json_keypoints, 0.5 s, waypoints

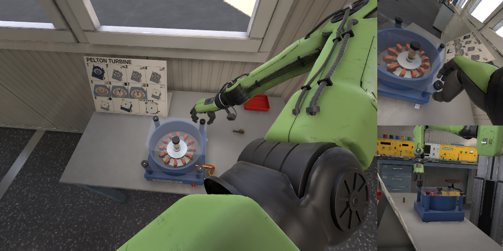R 387 -333 173, 1 1 -100, 82 57 1, 40, tips 15 19 124, 24 74 125, 6 74 125, -10 40 66. Base. Head -37 57. Camera 105 -43 758, 43 -33 -84, -61 -80 0
{"arm": {"points": [386.2, -334.3, 292.9, 362.3, -350.6, 172.6, 411.5, -316.3, 173.1], "thumb": [14.6, 19.1, 124.2], "index": [23.6, 74.1, 125.0], "middle": [6.1, 74.2, 125.0], "ring": [-9.9, 40.5, 65.6]}, "base": [0.0, 0.0, 0.000], "head": [-0.651, 1.001]}

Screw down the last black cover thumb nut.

{"arm": {"points": [382.7, -321.3, 296.3, 375.0, -360.8, 179.3, 395.9, -304.7, 174.4], "thumb": [14.6, 19.5, 124.3], "index": [23.6, 73.7, 125.0], "middle": [6.1, 73.5, 125.0], "ring": [-9.9, 40.2, 65.5]}, "base": [-0.3, 0.0, 0.000]}
